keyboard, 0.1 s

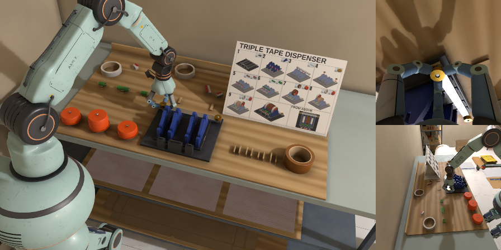R -66 993 1145, 0 100 0, 96 1 28, 23, tips 0 -21 132, 16 9 132, -16 9 133. Base. Camera 1035, 2 69 72, 100 -3 0

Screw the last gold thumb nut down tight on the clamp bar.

> z6 thumb 0 -2 0 index 1 1 0 middle -2 1 0
